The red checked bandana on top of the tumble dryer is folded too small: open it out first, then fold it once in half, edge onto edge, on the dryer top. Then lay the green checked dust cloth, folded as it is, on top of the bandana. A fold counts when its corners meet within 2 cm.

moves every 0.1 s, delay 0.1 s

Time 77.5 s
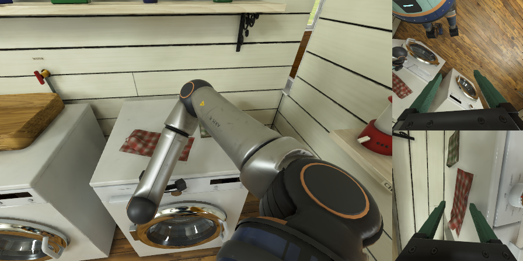C539 R475621355503532595499595468060e505554341 L415552249500600500437500423080e404514181

R500489519474500507500
R501490522468500509500e579474519
R501495523469499509500e579492511
R501499526469499509500
R501504526469500509500
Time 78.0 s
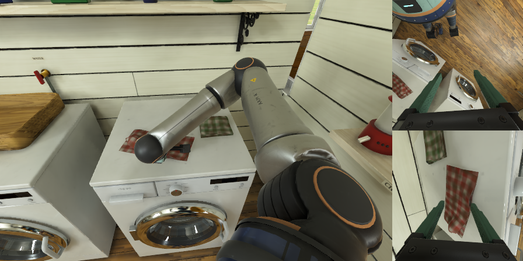C539 R475617366497573568489568427066e535544349 L415552249500600501437500423080e404514181

R501508524469500509500
R501511523469499510500
R501514519470499509500
R501516516472499508500
R500517512481500506500
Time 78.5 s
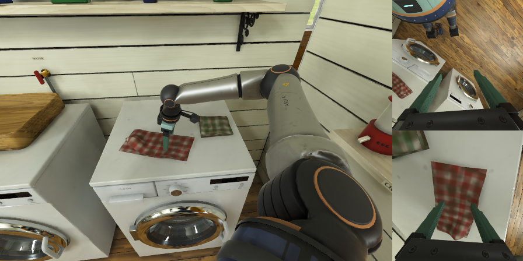C539 R476624378482597513481509402066e553549348 L415551249500600501437500423080e404514182

R500517508491500503500
R500515503
R500514501
R500510500
R499507500
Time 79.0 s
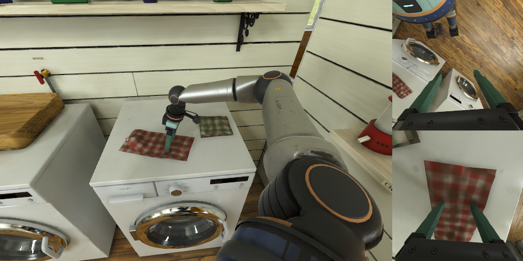C539 R476631381479598504481500402066e551552348 L415551249500600501437500423080e405514182

R494504499
R487504498500500500500
R479503497e481497502
R473503496
R468503496
